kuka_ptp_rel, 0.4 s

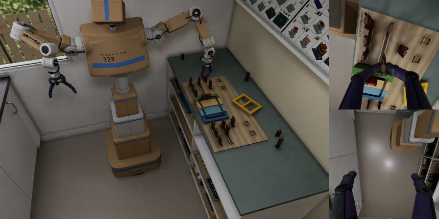R joints -13 127 25 136 -67 30 65, 255 -381 339, 0 0 -100, 0 100 0, 126, tips 0 -74 146, 0 74 147. L joints 9 116 -60 104 -37 14 22, 146 628 168, 0 0 -100, -30 96 0, 6, tips 0 10 145, 0 -12 146. Torso joints 660. Base. Camera 1522 -66 1390, -67 18 -72, 26 96 -1

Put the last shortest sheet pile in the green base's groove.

L: PTP_REL {A1 -0.85, A2 -4.36, A3 7.73, A4 -4.65, A5 -7.56, A6 0.19, A7 13.45}
L: GRIP(0.0)
